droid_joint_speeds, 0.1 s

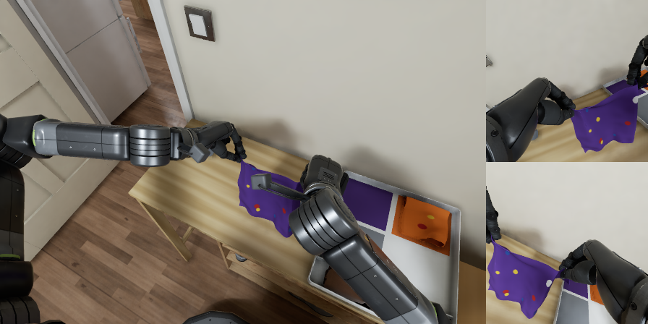R joints 70 31 -49 119 39 -96 66, 502 -81 1108, 24 21 -95, 97 -2 24, 0, tips 14 42 126, 24 53 126, 4 52 128, -11 43 56, -22 41 51. L joints 107 50 -97 120 55 -54 89, 503 89 1108, 21 -40 -89, -97 2 -23, 0, tips 15 -41 125, 24 -51 126, 7 -47 124, -10 -43 56, -22 -41 51. Torso joints 312. Base. Camera 182 -123 1613, 50 31 -81, 47 -88 -5

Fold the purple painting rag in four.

[0.18, -0.12, -0.17, -0.07, -0.10, -0.28, -0.05, 1.00, 0.000, 0.000, 0.000, 0.000, 0.000, 0.000, 0.000, 0.000, 0.000, 0.000, 0.000, 0.000, 0.000, 0.000, 0.000, -0.11, 0.13, 0.05, 0.01, -0.06, 0.24, 0.03, 1.00, 0.000, 0.000, 0.000, 0.000, 0.000, 0.000, 0.000, 0.000, 0.000, 0.000, 0.000, 0.000, 0.000, 0.000, 0.000, 0.000, 0.000, 0.000, 0.00]
